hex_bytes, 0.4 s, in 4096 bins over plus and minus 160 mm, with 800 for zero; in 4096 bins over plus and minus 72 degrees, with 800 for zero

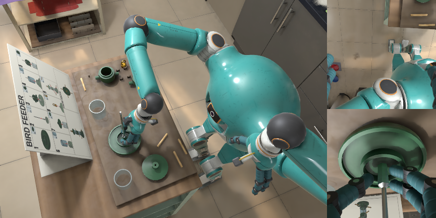R -85 969 393, -43 89 -13, 28 -1 -96, 21, tips 0 -20 145, 12 19 146, -12 18 146. L 276 705 211, 0 100 0, -37 0 93, 126, tips 0 75 145, 12 -74 147, -12 -74 147. Base. Camera 1019, 6 88 47, 100 -7 0

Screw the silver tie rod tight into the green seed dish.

7E77F38085EC8063DFD1C8008008008008008008007F07FF800800800800800800000800800800800800800800800800800800800
